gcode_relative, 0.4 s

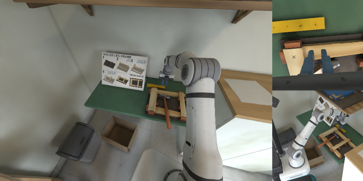R 650 280 920, 0 0 -100, 29 -96 1, 15. Base. Head 29 47. Camera -7 189 1508, 60 33 -73, 49 -87 0

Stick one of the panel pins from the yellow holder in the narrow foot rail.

G91 G1 X32.4 Y45.5 Z-17.6 A1.4 B-3.9 C0.0 S14.9
